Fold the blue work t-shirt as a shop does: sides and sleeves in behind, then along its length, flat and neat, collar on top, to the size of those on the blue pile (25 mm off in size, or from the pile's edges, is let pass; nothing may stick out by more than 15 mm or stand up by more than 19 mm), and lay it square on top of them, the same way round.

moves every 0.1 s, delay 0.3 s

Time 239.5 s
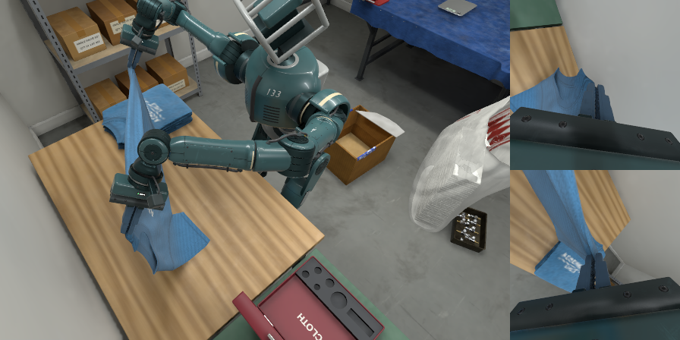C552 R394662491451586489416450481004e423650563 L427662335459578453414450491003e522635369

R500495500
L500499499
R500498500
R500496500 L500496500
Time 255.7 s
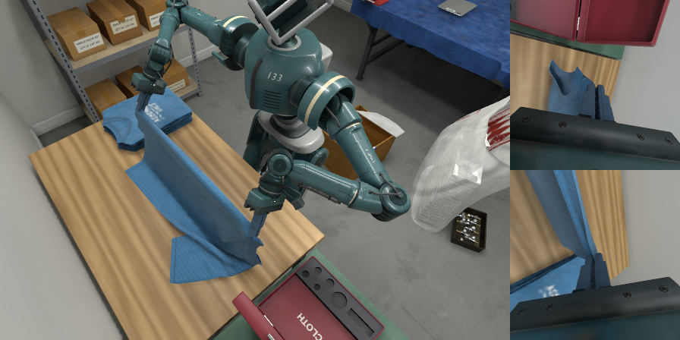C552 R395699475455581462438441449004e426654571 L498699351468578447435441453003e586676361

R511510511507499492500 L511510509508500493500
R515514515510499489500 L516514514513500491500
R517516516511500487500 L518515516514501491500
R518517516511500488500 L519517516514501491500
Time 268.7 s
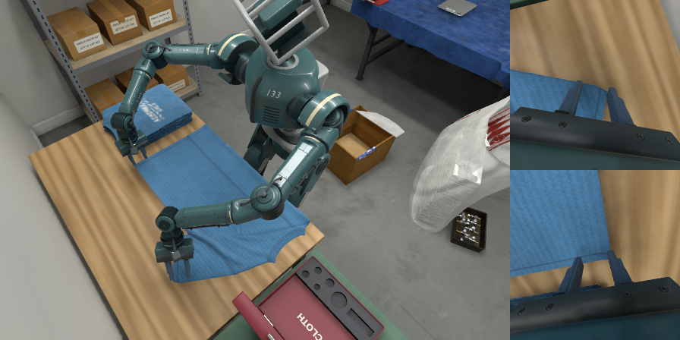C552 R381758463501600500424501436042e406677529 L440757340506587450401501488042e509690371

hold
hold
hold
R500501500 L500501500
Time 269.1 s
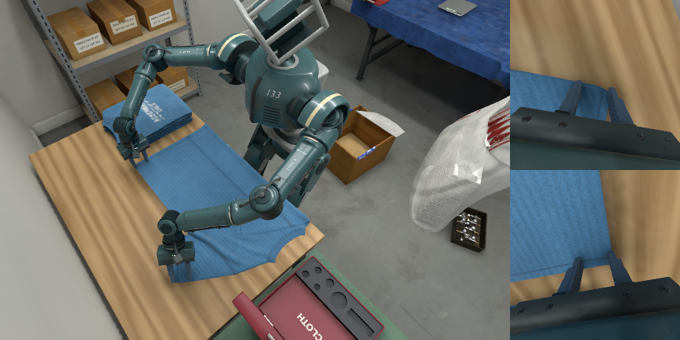C552 R381762463501600500424501435042e406679529 L440761340506587450401500488042e508692372

R500503500 L500503500
R500504500 L500504500
R500503500 L500504500
R500503500 L500503500
R500504500 L500504500
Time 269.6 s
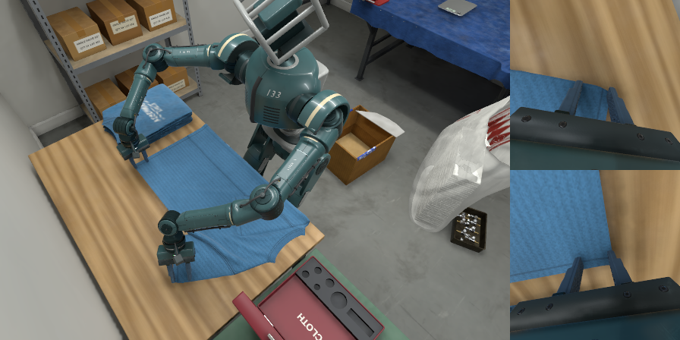C552 R381763463501600500424500436042e406679528 L440762340505587450401500488042e508692372

R500504500
R500503500
R500504500
hold
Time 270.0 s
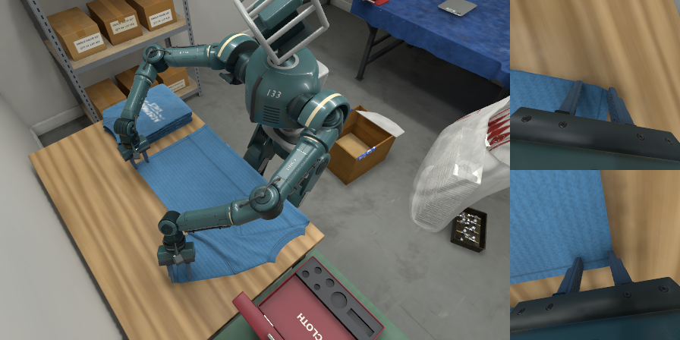C552 R381764463501600500424500436042e406680528 L440762340506587450401500488042e508693373

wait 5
R501503500500500500497 L501504500500500500497
hold
R501504501499500500497 L502504500500500500494
hold
R502503502500500500497 L503504501501500499490
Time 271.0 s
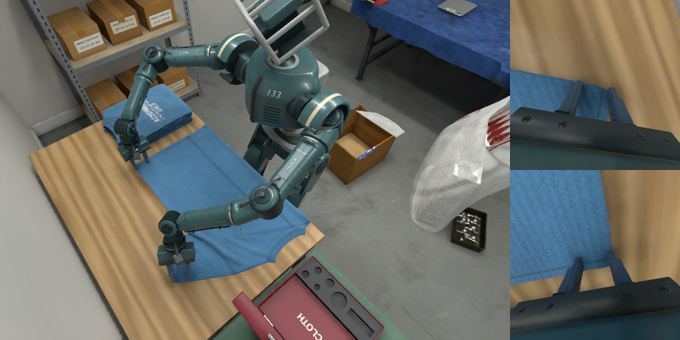C552 R381764463500600500424500436039e406680528 L440762340505586450401499488042e508693372

hold
R502504502500500500497 L503504500
L503504500500500500497
R502504502500500499497 L503504500500500500495
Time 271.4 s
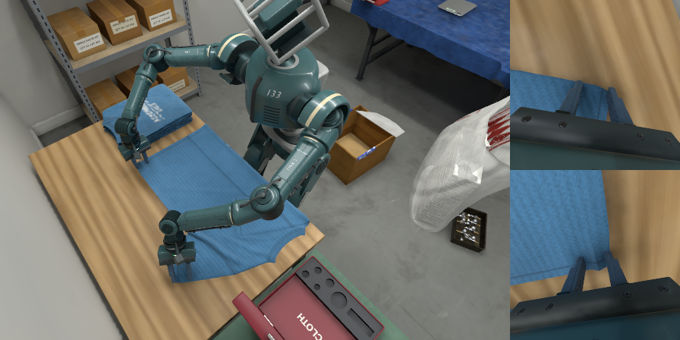C552 R382764464500600499424500435033e406680529 L440762340505586450401500488037e509693372

hold
R502504502501500500497 L502504500501499500497
L503504500
R502504502500500500497 L503504500500500499497
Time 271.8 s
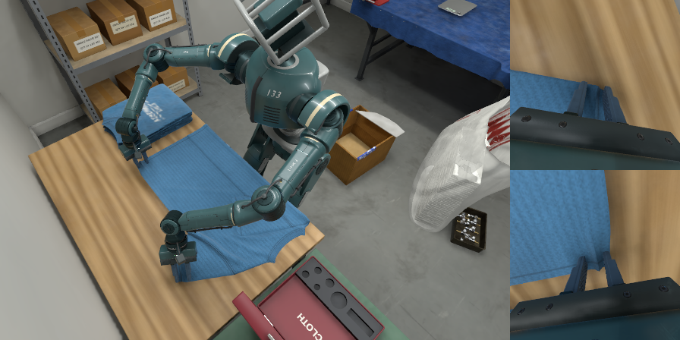C552 R382764464500600499424500436027e406680530 L441762340505586450401499489027e510693371

hold
R502504502500500499497 L502504500501500499497
L503504500501500500500
R502504502500500500497 L503504500500500500497
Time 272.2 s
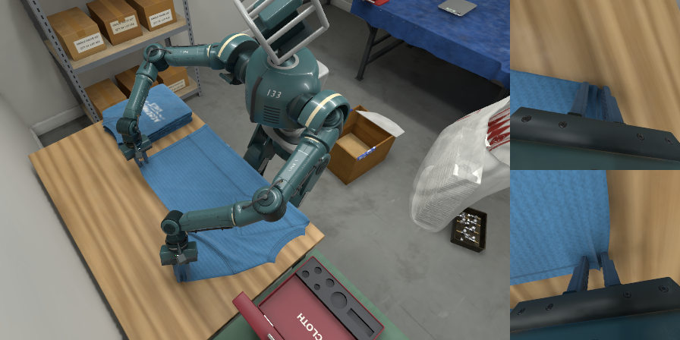C552 R383764464500600500424500436021e406680530 L442762340505586450401499488021e510693371

R503504503 L503504500
R502504503501500499497 L503504500501500499496
R502504503501500499500
R503504502500500500494 L503504500500500500494
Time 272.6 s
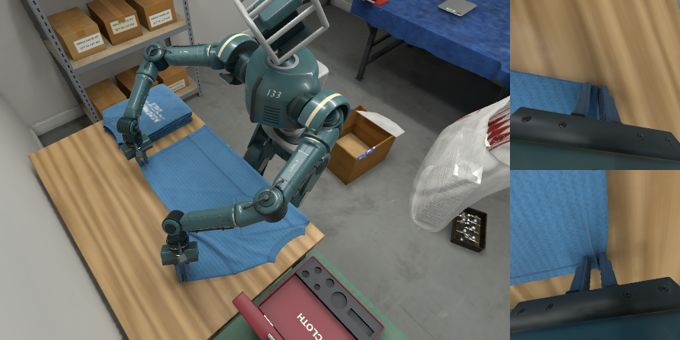C552 R383764465500600499424499435016e406679531 L443762341505586450401499488016e511692370

R504504504500500500494 L505504500500500500494
R503504503 L505504500
R502504503501500499495
hold
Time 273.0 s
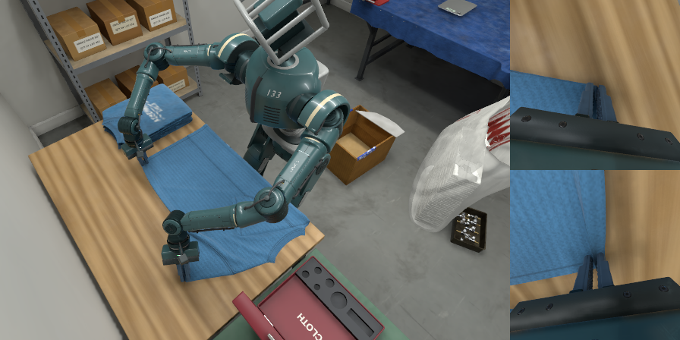C552 R384764465500600499424499435005e406679532 L443762341505586450401499488005e512692370

L502505500
hold
hold
hold
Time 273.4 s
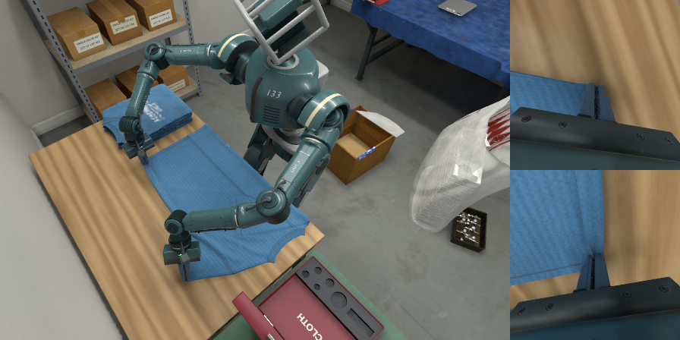C552 R385764466500600499424499435002e407679532 L444762341505586450401499489005e513692369

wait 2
R501500502500500501500 L503491501501496498500
R502496502499501502500 L504479502501493497500
R502492502498501503500 L504470503501492499500
R502490502498500503500 L506469505501492500500
R502490502498500503500 L509470506500492500500
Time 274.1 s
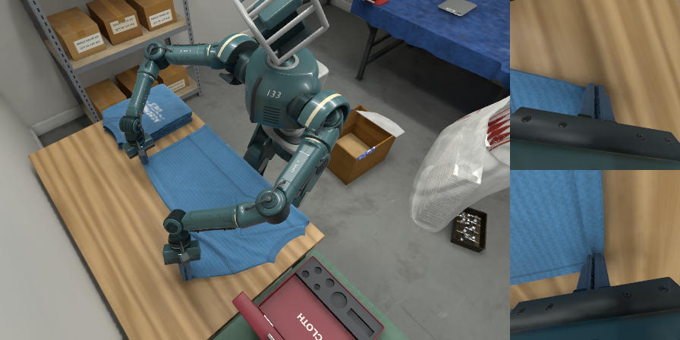C552 R385764466499600499424499436002e407679533 L445759341508587451401500485004e512692369

R503491502497500503500 L510471508500492499500
R503491503497500503500 L511472510500492499500
R504491504497500503500 L513473512500492500500
R505492503497500503500 L515474513500492500500
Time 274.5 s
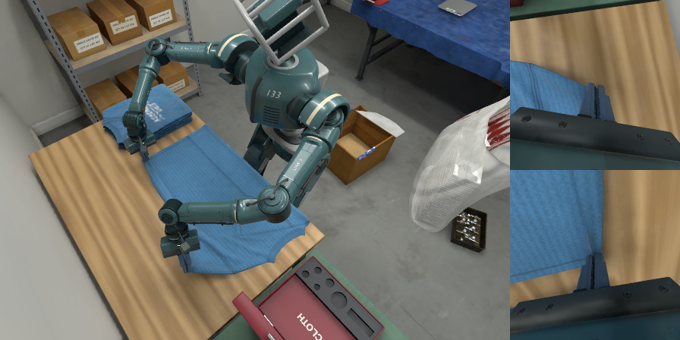C552 R386760467495600496423493436002e407677537 L448747343514587452404501474004e513686366

R505492504497500503500 L517476514500492500500
R505493505498500503500 L519477516500492500500e509485493
R506493505498500503500 L520479517500492499500e510477493
R507494506497500503500 L521480518500493499500e508474494
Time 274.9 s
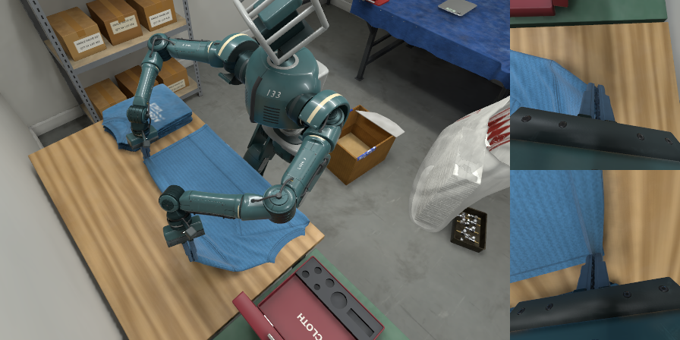C552 R388756468490599491424487437002e409676542 L454735349519587454407501462004e516681364

R507494506497500503500 L522482519500492500500e509474496
R507495506497500503500 L524484520500492500500e510474496
R507496506498500503500 L525488521501492499500e511474497
R507496506498500503500 L525490522501492499500e509474499
